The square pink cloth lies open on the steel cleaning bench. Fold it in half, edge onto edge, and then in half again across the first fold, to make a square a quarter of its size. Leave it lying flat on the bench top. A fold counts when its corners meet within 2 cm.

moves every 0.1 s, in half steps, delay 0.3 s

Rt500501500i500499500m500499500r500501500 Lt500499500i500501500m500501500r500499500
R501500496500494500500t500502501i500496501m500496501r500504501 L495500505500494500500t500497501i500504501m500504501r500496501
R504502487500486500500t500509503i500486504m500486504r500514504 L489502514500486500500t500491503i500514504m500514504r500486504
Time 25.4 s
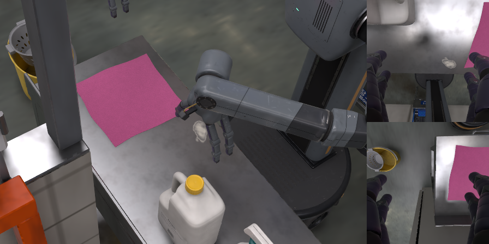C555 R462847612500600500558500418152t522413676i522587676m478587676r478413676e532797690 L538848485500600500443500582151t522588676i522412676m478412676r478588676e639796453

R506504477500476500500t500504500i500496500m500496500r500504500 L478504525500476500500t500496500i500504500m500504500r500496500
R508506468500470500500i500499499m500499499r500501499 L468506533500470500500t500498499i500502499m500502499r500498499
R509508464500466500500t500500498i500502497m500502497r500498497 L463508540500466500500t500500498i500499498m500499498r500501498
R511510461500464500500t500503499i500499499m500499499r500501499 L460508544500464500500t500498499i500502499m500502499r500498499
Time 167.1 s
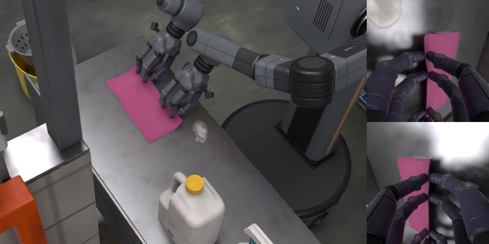C555 R496897572452582469569558544000t522492677i522512676m478509675r478490677e534809693 L518897538451582469432442456000t522506676i522487675m478491676r478510676e598786482

Rt500495500i500506501m500506501r500494501 Lt500505501i500494501m500494501r500506501
Rt500499500i500501500r500499500 Lt500500501i500499500
Rt500498500i500502500m500502500r500498500 Lt500501500i500497500m500497500r500502500
R505498503 L505498503r500502500
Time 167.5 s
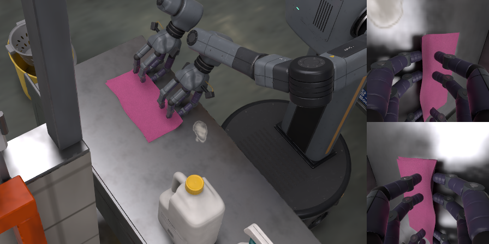C555 R496897572452582469569558544025t522477676i522522676m478522676r478478676e534809693 L518897537452582469431442456025t522523676i522478676m478478676r478522676e598786482

R511494506t500496500i500504500m500504500r500496500 L511496506t500503500i500496500m500495500r500503500
R518488511t500497500i500504500m500504500r500496500 L518488511t500504500i500495500m500494500r500504500
R521480514t500497500i500504500m500504500r500496500 L521480514r500504500
R523472514t500496500i500505500m500505500r500495500 L523472514t500505500i500495500m500496500r500505500e506476501
R523466512t500496500 L523464512m500497500r500504500
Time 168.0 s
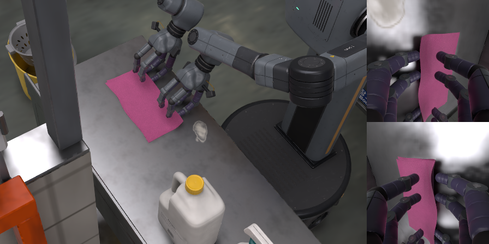C555 R497896573452582469569557544032t522474676i522525676m478525676r478475676e536808695 L519896538452582469431442456031t522525676i522475676m478475676r478525676e598786482

R515462503504492499500t500497500i500504500m500504500r500496500 L522456506501500496500t500505500i500496500m500496500r500505500
R506464497508484498500t500497500i500503500m500503500r500497500 L520452498503500493500i500497500
R500464490512476498500 L519454492506500491500t500504500i500496500m500496500r500504500
R498464488514470497500t500497500i500503500m500503500r500497500 L518454490508500490500t500503500i500496500m500496500r500504500
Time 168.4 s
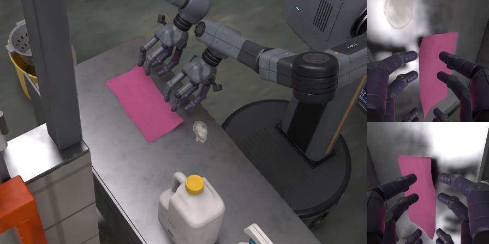C555 R502890576452582469568558545042t522470676i522530676m478530676r478470676e539806698 L524889541452582469431442456042t522530676i522470676m478470676r478530676e601780481

R500466488513466495500m500502500r500498500 L520454490508500488500t500504500i500496500m500496500r500504500
R497466486513466495500t500498500i500503500m500503500r500497500 L522454490506500489500i500496500m500496500r500504500
R497468484514468497500 L526456487506500489500t500504500i500496500m500496500r500504500e536482477
R496470480514468497500t500498500i500502500m500502500r500498500 L526458485508500488500i500496500m500496500r500504500e540486474
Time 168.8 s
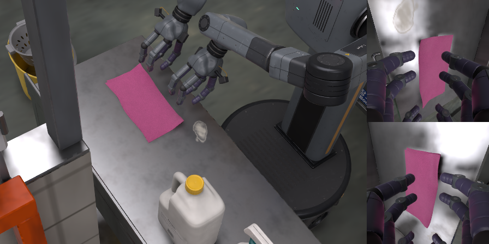C555 R502882573460586468559551563048t522466676i522534676m478534676r478467676e540805699 L529879540457586473428449453051t522535676i522465676m478465676r478535676e608776475

R493472477516468497500 L527462481508500488500t500504500i500496500m500496500r500504500e542490474
R491474473516466497500t500497500i500502500m500502500r500498500 L530466476508500488500t500503500i500496500m500496500r500504500e544492473
R490478471514466497500r500498500 L532468475508500488500t500504500i500496500m500496500r500504500
R490480471514468497500t500498500i500503500m500503500r500497500e466500462 L534470473508500486500t500504500i500496500m500496500r500504500
